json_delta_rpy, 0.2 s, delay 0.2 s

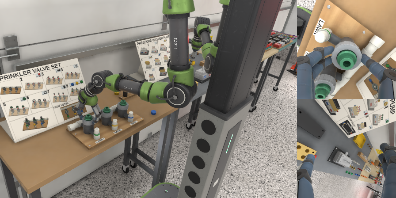R 389 -485 261, 53 -46 -71, 53 -47 71, 126, tips 0 -75 146, 12 74 147, -12 74 147. L 380 322 87, 0 0 -100, 89 46 0, 50, tips 0 35 145, 12 -32 146, -12 -32 147. Camera -433 893 792, 55 -67 -50, -73 -67 11

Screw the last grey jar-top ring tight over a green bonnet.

{"left": {"grip": 0.38, "thumb": {"thumb_x": 0.0, "thumb_y": 14.6, "thumb_z": 2.7}, "index": {"index_x": 0.0, "index_y": -9.9, "index_z": 1.7}, "middle": {"middle_x": 0.0, "middle_y": -11.1, "middle_z": 2.0}}}
